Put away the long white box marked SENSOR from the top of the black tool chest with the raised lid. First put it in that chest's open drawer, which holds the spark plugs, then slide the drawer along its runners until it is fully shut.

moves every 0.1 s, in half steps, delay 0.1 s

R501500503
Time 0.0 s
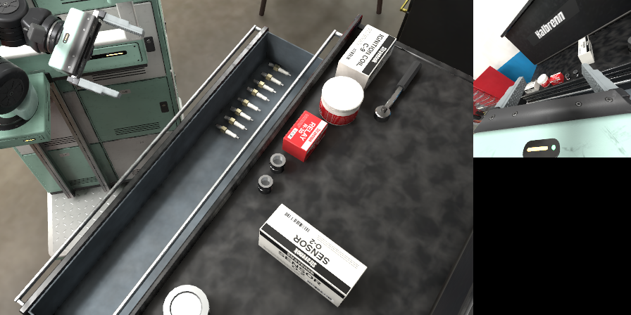C561 R449687400594516469465539415110e324673371

R512506492498502504500
R528514480497504507500
R552524461496506514500
R569532447495506517500
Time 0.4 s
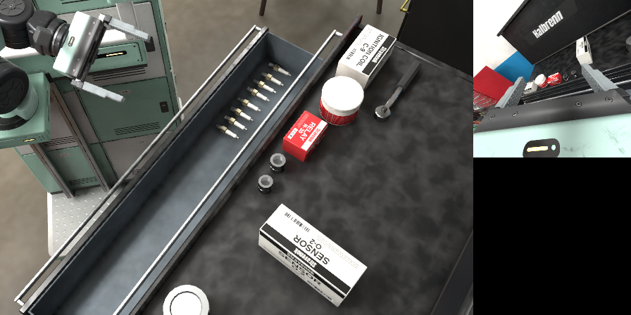C561 R453689397593518467463537415110e325672371

R582538437496508520500
R586542433495508522500
R588544433495510522500e581458529
R587544431495508522500e587462531
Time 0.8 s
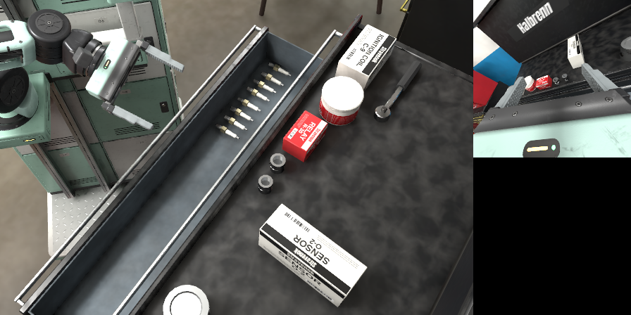C561 R468696385588529462454529416110e337666374

R586542433495508522500
R587542431497508523500
R586542433497508523500
R586542433499506523500e602510490
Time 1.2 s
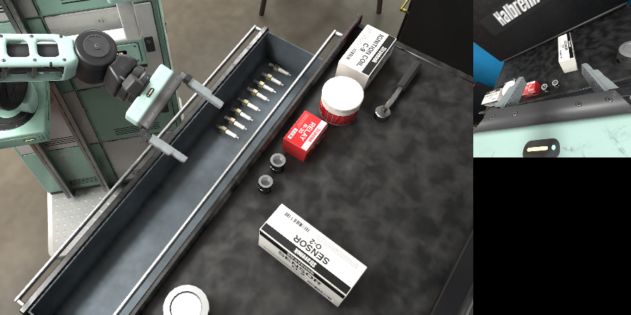C561 R484705372581540457446519418110e354659379

R586540433499506522500e600528471
R586542433499506522500e603544459
R586542433499506522500
R588544433501506522500
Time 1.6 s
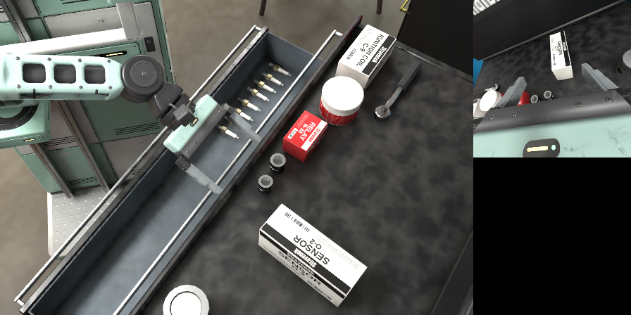C561 R500712359572551453441511420110e373663376

R587544435501504522500
R582542437502504520500
R571536446501504518500
R555528458501504513500
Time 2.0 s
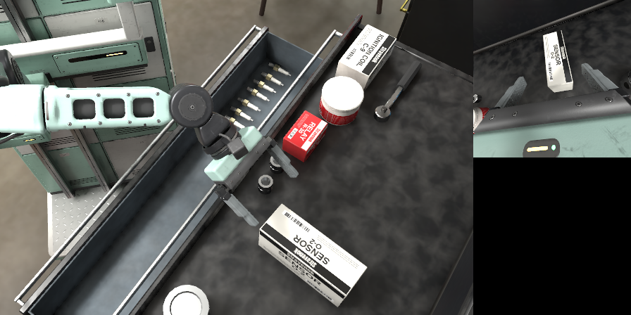C561 R516720346563561452437503422110e392675369

R536518477500502509500
R516508489
hold
hold
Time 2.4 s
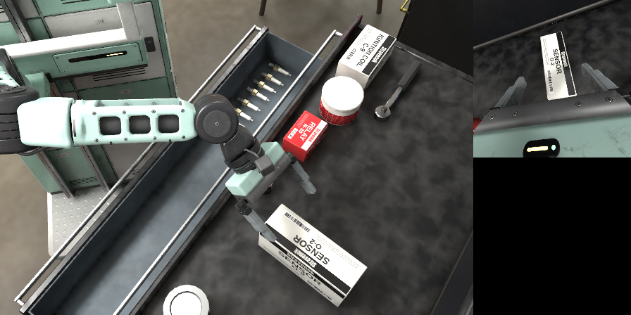C561 R522724341559564451436500423110e402683368

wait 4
R498498504
hold
hold
hold
R502518494
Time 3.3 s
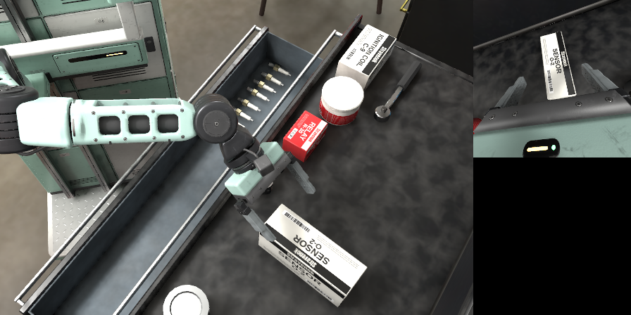C561 R522724341559564451436500423110e402683368

R506540487
R511560481
R516562479
R520560478
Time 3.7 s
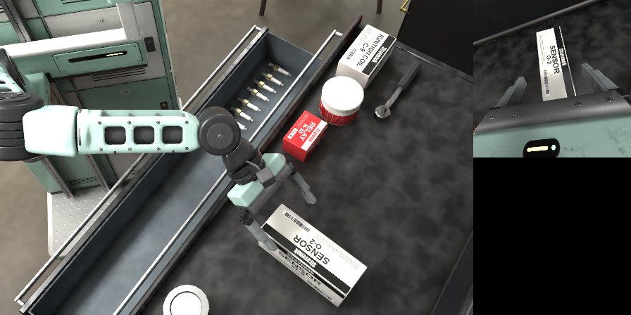C561 R523732339559564451436500423110e403685367

R521554481500502500465
R521548487
R516538487
R509522493
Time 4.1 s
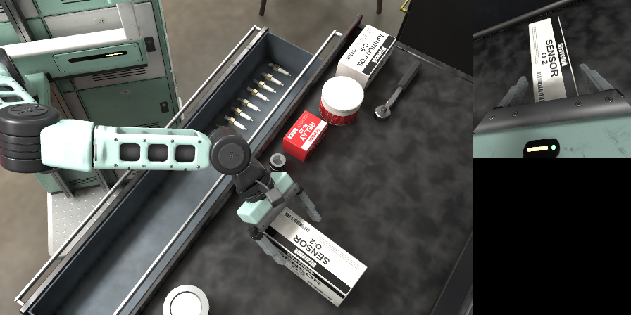C561 R527742335558565451436500423086e408692365

hold
hold
R499498502
hold
hold
hold
R499498502500500500496
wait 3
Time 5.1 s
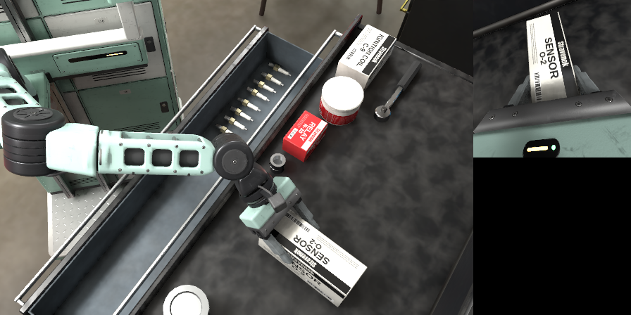C561 R528744334559564451436500423075e409694365

R499498502500500500496
hold
R499498502500500500496
hold
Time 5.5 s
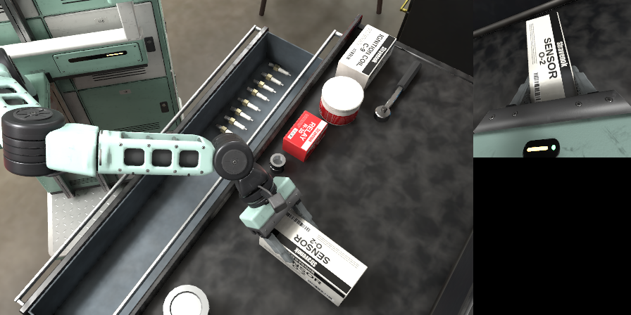C561 R528744334559565451436500423069e409694365

R498490504
R498474504500498500500
R496450509500496500500
R492430514498492499500
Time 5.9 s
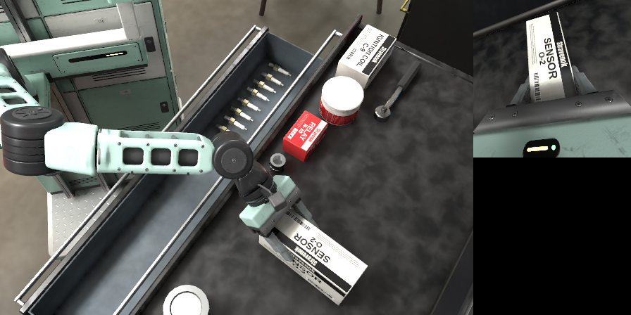C561 R528742334559565451436500423069e409694365

R488418523499488497500
R483412530499482497500
R479420532500480500500
R482432531500482500500
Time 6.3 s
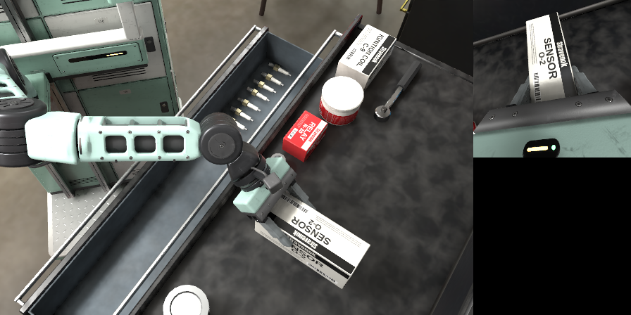C561 R526727338563564457443500418069e404688365

R486454522500488500500
hold
R498492506
R501496503498498499500
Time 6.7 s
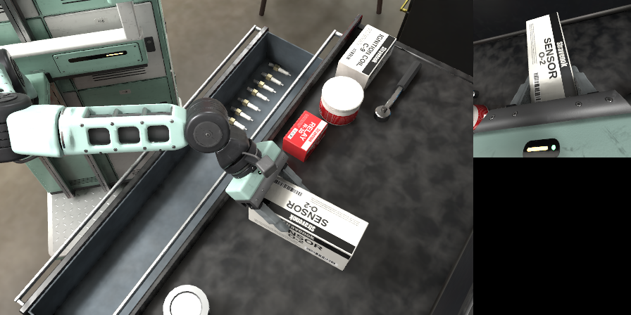C561 R523720341566565461449500414069e399684365

hold
hold
R491498516501492498500
R480500531501482498500
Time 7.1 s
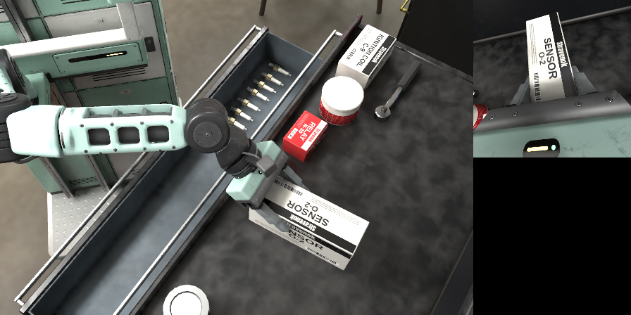C561 R523720342566564462450500413069e399684365

R468500549500472500500e448498473
R460500561500464500500
R456502570500458500500
R454502572500456500500
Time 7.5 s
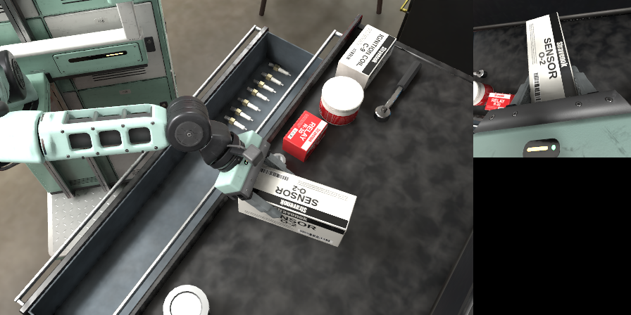C561 R517720351572564475467500406069e391684361

R453502573500454500500
R451502573500456500500
R450502574500454500500
R450502574500454500500
